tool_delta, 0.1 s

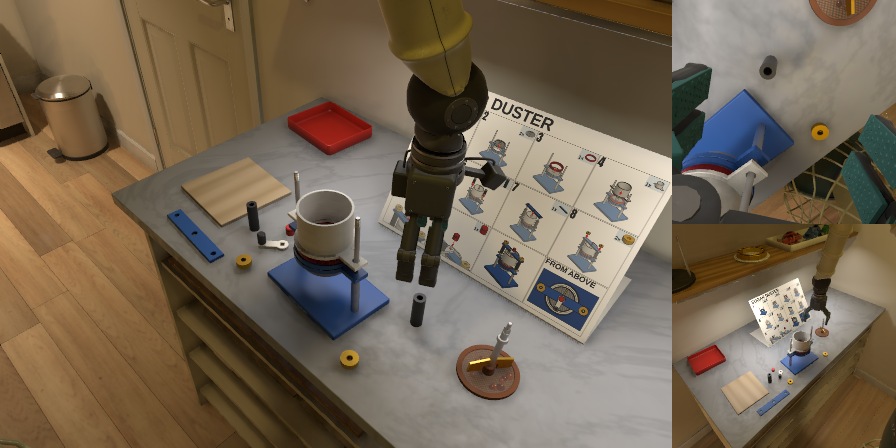R 120 500 528, 0 100 0, -28 0 -96, 103. Base. Camera 680, 0 65 76, 100 0 0

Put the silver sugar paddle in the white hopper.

R537512509500501482500 B500500500
